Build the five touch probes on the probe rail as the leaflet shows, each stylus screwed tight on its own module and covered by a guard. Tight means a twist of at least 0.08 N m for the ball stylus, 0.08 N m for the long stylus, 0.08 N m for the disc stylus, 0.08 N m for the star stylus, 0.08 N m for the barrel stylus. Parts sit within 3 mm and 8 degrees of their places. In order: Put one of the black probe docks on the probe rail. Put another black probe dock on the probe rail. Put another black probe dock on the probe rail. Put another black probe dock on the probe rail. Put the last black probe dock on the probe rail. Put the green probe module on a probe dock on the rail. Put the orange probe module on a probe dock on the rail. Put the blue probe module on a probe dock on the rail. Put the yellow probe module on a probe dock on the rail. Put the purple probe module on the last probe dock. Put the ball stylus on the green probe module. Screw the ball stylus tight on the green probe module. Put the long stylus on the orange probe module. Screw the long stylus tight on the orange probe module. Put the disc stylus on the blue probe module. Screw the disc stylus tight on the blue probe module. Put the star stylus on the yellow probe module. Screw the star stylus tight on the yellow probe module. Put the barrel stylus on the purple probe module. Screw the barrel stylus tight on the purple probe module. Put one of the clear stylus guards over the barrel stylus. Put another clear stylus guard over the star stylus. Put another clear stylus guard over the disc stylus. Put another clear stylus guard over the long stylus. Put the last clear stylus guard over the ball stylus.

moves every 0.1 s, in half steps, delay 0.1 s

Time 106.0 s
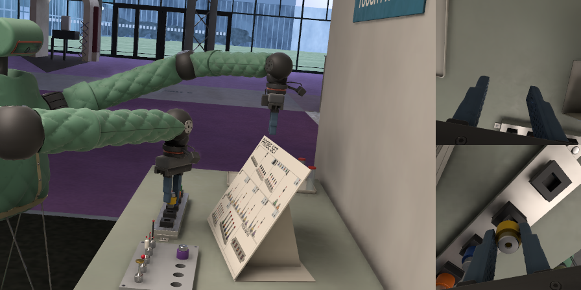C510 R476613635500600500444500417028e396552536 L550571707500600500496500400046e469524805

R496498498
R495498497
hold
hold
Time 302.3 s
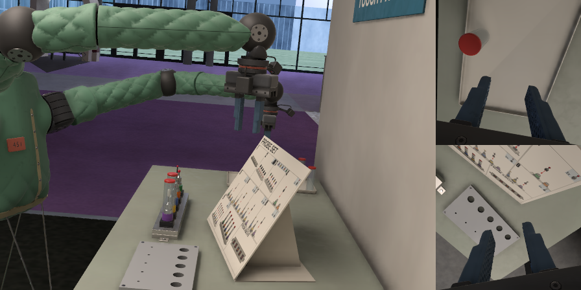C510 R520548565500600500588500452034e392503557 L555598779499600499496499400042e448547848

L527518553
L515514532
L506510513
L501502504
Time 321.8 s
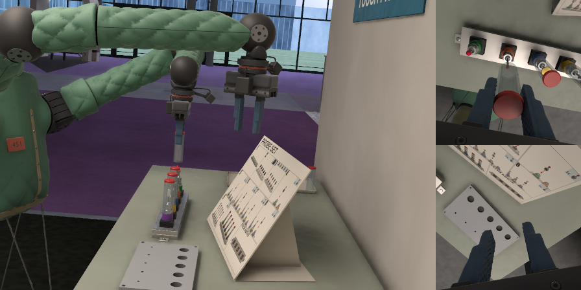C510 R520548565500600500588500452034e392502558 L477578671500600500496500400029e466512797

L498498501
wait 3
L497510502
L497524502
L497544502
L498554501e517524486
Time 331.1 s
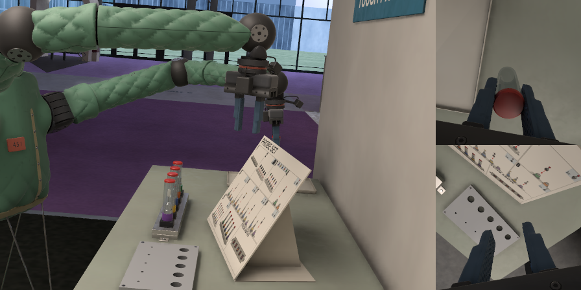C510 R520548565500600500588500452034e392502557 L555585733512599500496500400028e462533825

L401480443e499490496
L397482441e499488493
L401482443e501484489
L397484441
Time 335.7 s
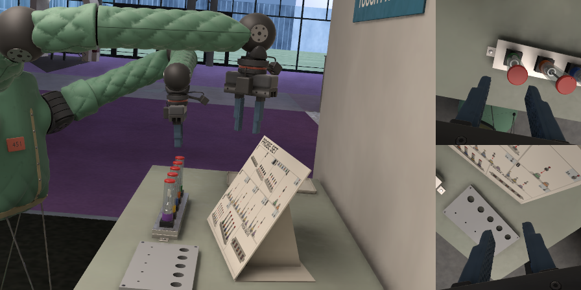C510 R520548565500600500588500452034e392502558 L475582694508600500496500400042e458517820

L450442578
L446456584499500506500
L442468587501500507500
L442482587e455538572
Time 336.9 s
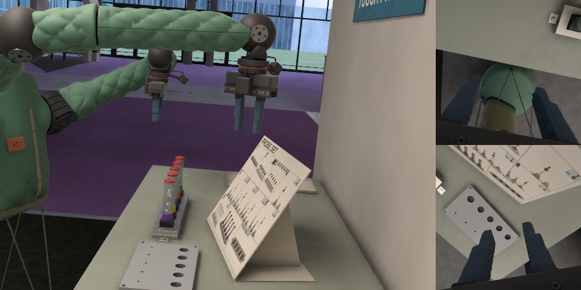C510 R520548565500600500588500452034e392503558 L453571728500600500496500400060e437531852

hold
hold
hold
hold
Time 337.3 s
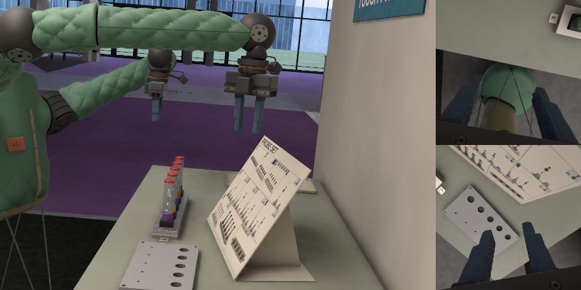C510 R520548565500600500588500452034e392503558 L453570728500600500496500400060e437531852

hold
hold
hold
hold
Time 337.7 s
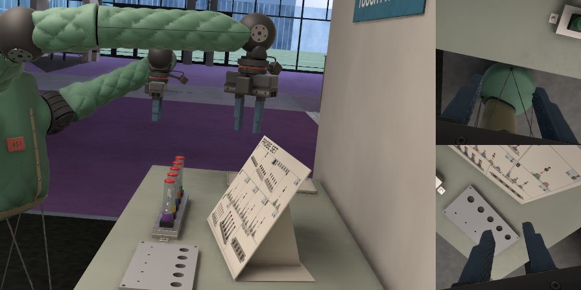C510 R520548565500600500588500452034e392503558 L453571728500600500496500400060e437531852

done
